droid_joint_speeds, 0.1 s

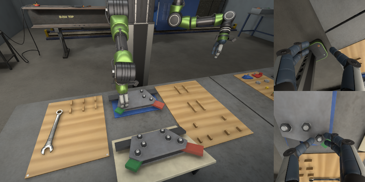R joints 7 35 33 -7 -106 -11, 563 -292 54, 3 0 -100, 100 8 3, 25, tips 0 -22 145, 12 20 147, -12 20 147. L joints 52 -6 108 40 -98 101, 349 452 164, -1 0 -100, 83 -56 0, 55, tips 0 37 146, 12 -35 146, -12 -36 146. Torso joints 843. Base. Camera 1049 -374 537, -73 24 -63, 29 96 4

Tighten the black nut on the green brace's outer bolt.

[0.02, 0.01, -0.01, 0.14, -0.02, 0.24, 0.93, 0.000, 0.000, 0.000, 0.000, 0.025, 0.002, 0.000, 0.037, 0.001, 0.00, 0.00, 0.00, 0.00, 0.00, 0.00, 0.56, 0.000, 0.000, 0.000, 0.000, 0.000, 0.000, 0.000, 0.000, 0.000, 0.000, 0.000, 0.000, 0.00]
